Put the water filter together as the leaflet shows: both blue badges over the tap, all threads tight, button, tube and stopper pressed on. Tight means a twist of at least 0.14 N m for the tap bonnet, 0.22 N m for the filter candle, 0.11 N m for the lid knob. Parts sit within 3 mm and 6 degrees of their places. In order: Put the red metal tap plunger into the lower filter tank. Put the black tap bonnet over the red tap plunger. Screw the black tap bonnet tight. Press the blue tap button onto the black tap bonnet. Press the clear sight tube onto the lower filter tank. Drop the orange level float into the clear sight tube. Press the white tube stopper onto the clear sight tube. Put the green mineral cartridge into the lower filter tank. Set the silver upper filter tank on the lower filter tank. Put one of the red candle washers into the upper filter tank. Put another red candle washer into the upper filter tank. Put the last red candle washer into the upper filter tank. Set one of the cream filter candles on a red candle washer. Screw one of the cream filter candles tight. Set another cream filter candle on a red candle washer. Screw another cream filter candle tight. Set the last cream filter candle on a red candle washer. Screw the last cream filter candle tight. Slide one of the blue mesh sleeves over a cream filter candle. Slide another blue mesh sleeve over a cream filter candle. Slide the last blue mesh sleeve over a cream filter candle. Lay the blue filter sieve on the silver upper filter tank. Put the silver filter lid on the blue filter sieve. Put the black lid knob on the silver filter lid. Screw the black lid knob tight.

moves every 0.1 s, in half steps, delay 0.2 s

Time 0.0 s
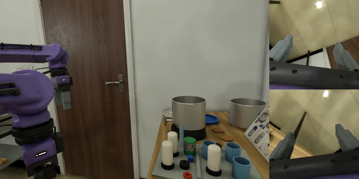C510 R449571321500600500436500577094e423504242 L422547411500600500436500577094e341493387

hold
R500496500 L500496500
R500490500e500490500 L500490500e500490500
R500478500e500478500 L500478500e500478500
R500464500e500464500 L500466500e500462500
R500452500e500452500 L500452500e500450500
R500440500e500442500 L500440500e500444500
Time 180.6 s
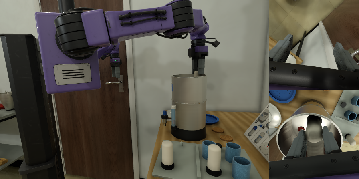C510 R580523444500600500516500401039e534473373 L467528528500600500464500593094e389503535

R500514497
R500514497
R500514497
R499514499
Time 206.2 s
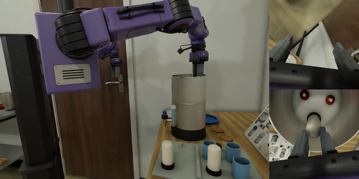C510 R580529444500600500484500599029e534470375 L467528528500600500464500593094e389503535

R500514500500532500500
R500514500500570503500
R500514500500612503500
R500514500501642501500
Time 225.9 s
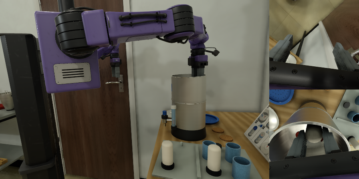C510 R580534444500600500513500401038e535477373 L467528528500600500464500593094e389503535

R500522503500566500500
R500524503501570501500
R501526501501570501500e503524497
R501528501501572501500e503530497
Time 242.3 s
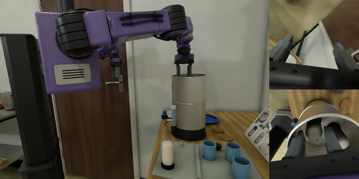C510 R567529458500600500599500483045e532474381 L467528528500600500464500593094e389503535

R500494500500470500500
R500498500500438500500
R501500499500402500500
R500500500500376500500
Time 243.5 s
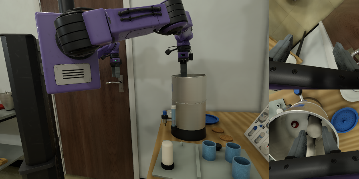C510 R567528458500600500519500598037e531469382 L467528528500600500464500593094e389503535

R500506500499418501500
R500514500
R500516500500480500500
R500516500500500500500
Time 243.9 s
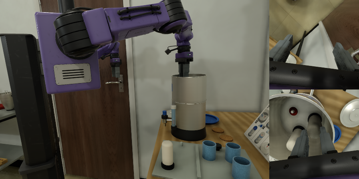C510 R567528458500600500468500595029e531469382 L467528528500600500464500593094e389503535

R499514499500532500500
R499514499500568500500
R501514499500608500500
R503514500499638501500e504522499
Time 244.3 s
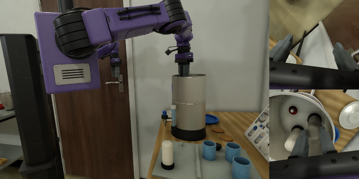C510 R566529458500600500477500597029e531469382 L466528528500600500464500593094e389503535

R504514499499656501500e504520499
R504514499499664501500
R506514497499666501500
R504514496499668501500
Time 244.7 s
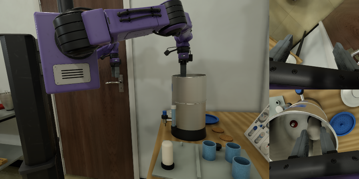C510 R566529458500600501547499588029e532471382 L466528528500600500464500593094e389503535

R504514496499668501500
R503514494499668501500
R503514494500668503500
R503514494500668503500
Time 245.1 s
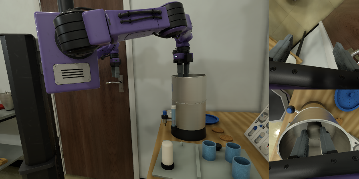C510 R566529459501600501598499521029e532473381 L466528528500600500464500593094e389503535

R503514494500668503500
R503514494500668503500
R503514494500668503500
R501514496500668503500e503524497
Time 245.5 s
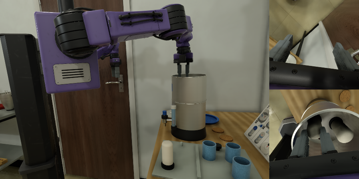C510 R567529458501600501580500440028e532474381 L466528528500600500464500593094e389503535

R501514496500668503500e503526500
R500514494499668501500e503528503
R500514494499668501500
R499514496499666501500
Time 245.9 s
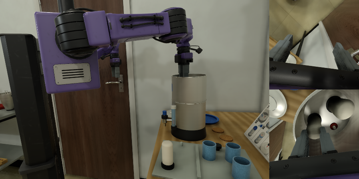C510 R567529458501600501506501400028e533477381 L466528528500600500464500593094e389503535

R499514496500666503500
R503514494500668503500
R503514494500668503500
R503514494499666501500
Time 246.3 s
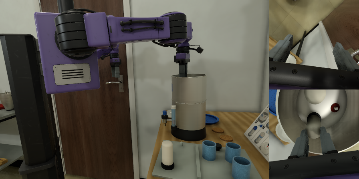C510 R566529459501600501429501430029e533480381 L466528528500600500464500593094e389503535

R503514494499654501500
R503514494497634503500
R501514496499594504500
R501512496499556504514
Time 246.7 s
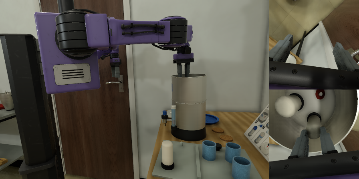C510 R567529458502600501400502503029e533482381 L466528528500600500464500593094e389503535

R501502496
R503488497
hold
R497484500
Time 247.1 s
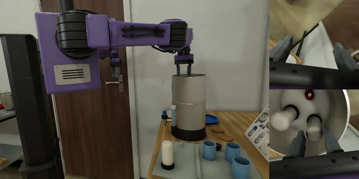C510 R567530458500600500404500527043e533483382 L467528528500600500464500593094e389503535

hold
hold
hold
hold
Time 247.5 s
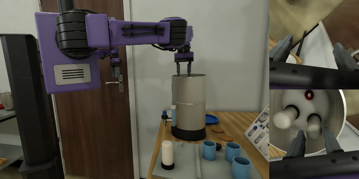C510 R567528458500600500404500527043e533482382 L467528528500600500464500593094e389503535

hold
R499500501500466500494
R500500503501432499500
R500500503501390499500
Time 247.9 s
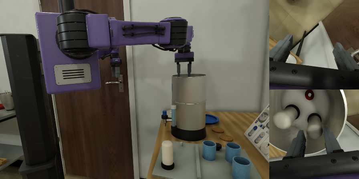C510 R567528458500600500403500526037e533482382 L467528528500600500464500593094e389503535

R501500501500364500500
R500498500500350500500
R500498500500342500500
R500500500500340500500
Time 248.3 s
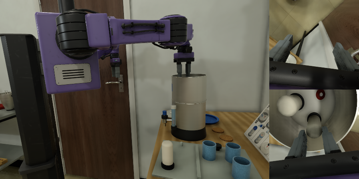C510 R567528458500600500407500464037e533480382 L467528528500600500464500593094e389503535

R500500500500338500500
R501500499500338500500
R500500500500338500500
R499498499500338500500
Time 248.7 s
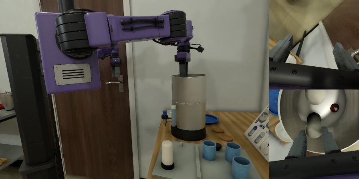C510 R567528458500600500464500407037e532477382 L467528528500600500464500593094e389503535

R499500499500338500500
R499498499500338500500
R500500500500338500500e499494499
R500500500500338500500
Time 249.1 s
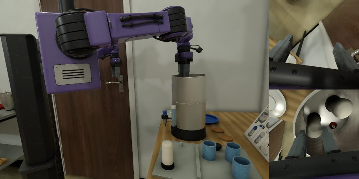C510 R567528458500600500546500411037e532474382 L467528528500600500464500593094e389503535

R500500500501338501500
R500500500501338501500
R501500499500338500500
R500500500500338500500
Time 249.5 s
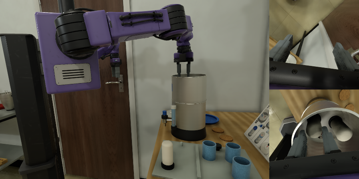C510 R567528458500600500597500476037e532473382 L467528528500600500464500593094e389503535

R500500500500340500500
R500500500500340500500
R501498499500338500500
R501500499500338500500
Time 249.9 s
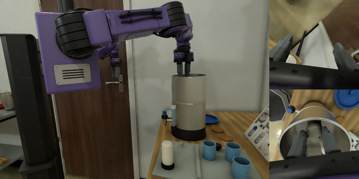C510 R567528458500600500582500557037e531471382 L467528528500600500464500593094e389503535

R500500500500340500492
R500500500500352500500
R500500500500372500500
R499506499500410500500
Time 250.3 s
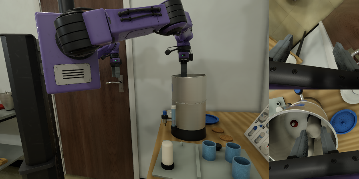C510 R567528458500600500513500599029e531470382 L467528528500600500464500593094e389503535

R499514499
R499518499
R501516499500500500500
R500514500499532501500
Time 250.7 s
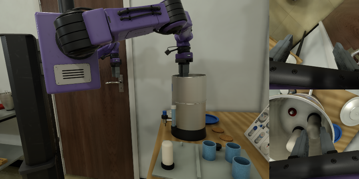C510 R567529458500600500475500597029e531470382 L467528528500600500464500593094e389503535

R500514500499568501500
R501514499499606501500
R503514500499636501500
R504514499499652501500
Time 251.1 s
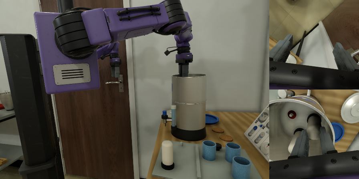C510 R566529458500600501499499600029e531470382 L466528528500600500464500593094e389503535

R504514499499660501500e504520499
R504514499499662501500
R504514496499664501500
R504514496499666501500
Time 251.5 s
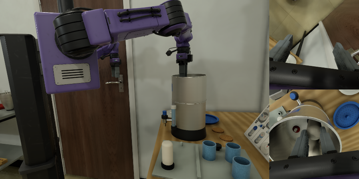C510 R566529459500600501570499571029e532472382 L466528528500600500464500593094e389503535

R504514496499666501500
R501514496499664501500
R501514496500664503500
R500514494500664503500
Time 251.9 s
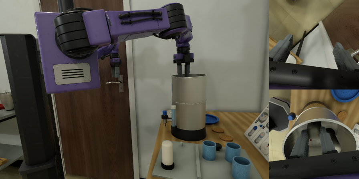C510 R567529459501600501600499494029e532473382 L466528528500600500464500593094e389503535

R500514494500664503500
R499514496500664503500
R500514497500664503500
R500514497500664503500e503530503
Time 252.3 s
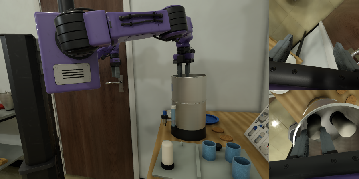C510 R567529459501600501562500422029e532475381 L466528528500600500464500593094e389503535

R500514497500664503500e501528499
R500514497500664503500e501532499
R500514497500664503500e501528501
R499514499500664503500e500528500
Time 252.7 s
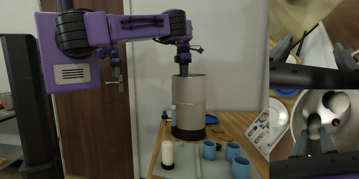C510 R567529458501600500483501401029e533478381 L467528528500600500464500593094e389503535

R499514499501664501500e501522499
R499514499501666501500e503524500
R499514499501662501500
R500514500500650503500
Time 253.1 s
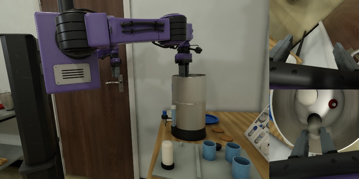C510 R567529458501600500415501447028e533481382 L467528528500600500464500593094e389503535

R500514500499630501500
R500514500499592501500
R501512501499554501514
R501502501
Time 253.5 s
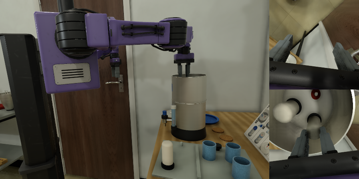C510 R567529458501600500401500516029e533483382 L466528528500600500464500593094e389503535

R501490501500510500500
R500480500
hold
hold
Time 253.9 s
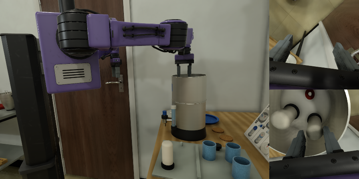C510 R567529458500600500403500526042e533483382 L467528528500600500464500593094e389503535

hold
hold
hold
hold
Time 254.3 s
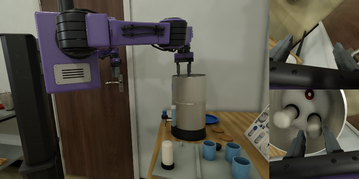C510 R567528458500600500404500526042e533483382 L467528528500600500464500593094e389503535

R499498499500468500495
R500498500500432500500
R500498500500390500500
R500500500500364500500
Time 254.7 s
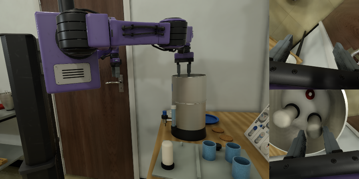C510 R567528458500600500401500515037e533482382 L467528528500600500464500593094e389503535

R500500500500350500500
R500500500500342500500
R500500500500340500500
R500500500500340500500
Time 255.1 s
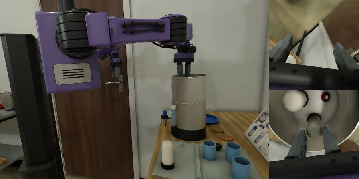C510 R567528458500600500416500445037e533479382 L467528528500600500464500593094e389503535

R500500500500340500500
R500500500500340500500
R500500500500338500500
R500500500500338500500
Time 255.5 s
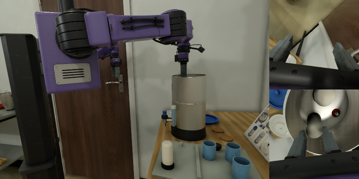C510 R567528458500600500485500401037e532477382 L467528528500600500464500593094e389503535

R500500500500338500500
R500498500500338500500
R500500500500338500500
R500500500500338500500
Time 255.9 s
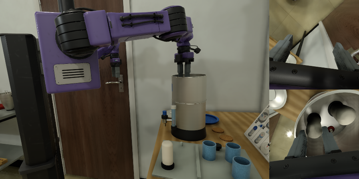C510 R567528458500600500564500423037e532474382 L467528528500600500464500593094e389503535

R501500499500340500500
R499498499500340500500e500496500
R499500499500340500500
R500500500500338500500
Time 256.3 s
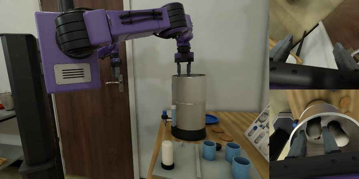C510 R567528458500600500600500497037e532472382 L467528528500600500464500593094e389503535

R500500500500338500500
R500500500500338500500
R500498500500338500500
R501500499500342500492
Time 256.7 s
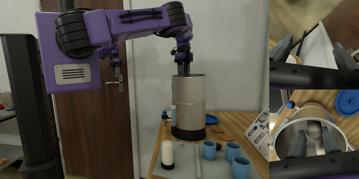C510 R567528458500600500569500573037e531471382 L467528528500600500464500593094e389503535

R500500500500352500500
R501502499500372500500
R499506499500410500500
R500512500
